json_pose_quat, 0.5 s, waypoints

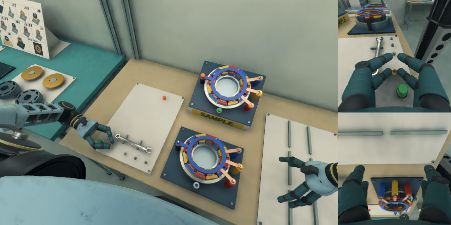R 351 -289 987, 0 26 -97, -100 1 0, 112, tips 19 -66 132, 19 66 131, -19 66 131, -19 -66 131. L 260 350 923, -12 -93 -34, -99 13 0, 8, tips 19 13 130, 19 -11 130, -19 -13 130, -19 13 131. Base. Camera 118 27 1531, 51 21 -83, 38 -93 0
{"right": {"position": [0.351, -0.289, 0.987], "rotation": [0.091, -0.698, 0.705, 0.091], "gripper": 0.112, "thumb": [0.019, -0.066, 0.132], "index": [0.019, 0.066, 0.131], "middle": [-0.019, 0.066, 0.131], "ring": [-0.019, -0.066, 0.131]}, "left": {"position": [0.260, 0.350, 0.923], "rotation": [0.431, 0.541, -0.616, 0.377], "gripper": 0.008, "thumb": [0.019, 0.013, 0.130], "index": [0.019, -0.011, 0.130], "middle": [-0.019, -0.013, 0.130], "ring": [-0.019, 0.013, 0.131]}, "base": [0.000, 0.000, 0.000]}

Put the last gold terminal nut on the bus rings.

{"right": {"index": [0.019, 0.066, 0.132], "middle": [-0.019, 0.066, 0.132], "ring": [-0.019, -0.067, 0.131]}, "left": {"position": [0.262, 0.332, 0.968], "middle": [-0.019, -0.011, 0.129], "ring": [-0.019, 0.011, 0.130]}}
